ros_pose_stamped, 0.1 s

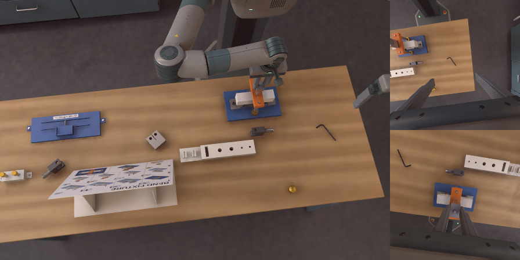R 457 -80 204, -1 0 -100, -1 -100 0, 28. L 644 249 376, 0 0 -100, 0 100 0, 128. Base. Camera 1017 -410 1413, -32 4 -95, 12 99 0
right_pose: {position: {x: 0.4575, y: -0.0805, z: 0.2039}, orientation: {x: 1.000, y: -0.004, z: -0.007, w: 0.002}}
right_gripper: {position: 0.0276}
left_pose: {position: {x: 0.6443, y: 0.2492, z: 0.3762}, orientation: {x: 0.000, y: -1.000, z: 0.000, w: 0.001}}
left_gripper: {position: 0.1280}
base: {forward: 0.0000, left: 0.0000, turn_left: 0.000}

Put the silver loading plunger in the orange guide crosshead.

right_pose: {position: {x: 0.4571, y: -0.0803, z: 0.1971}, orientation: {x: 1.000, y: -0.004, z: -0.008, w: 0.002}}
right_gripper: {position: 0.0004}
left_pose: {position: {x: 0.6443, y: 0.2491, z: 0.3763}, orientation: {x: 0.000, y: -1.000, z: 0.000, w: 0.001}}
base: {forward: 0.0002, left: -0.0002, turn_left: 0.000}
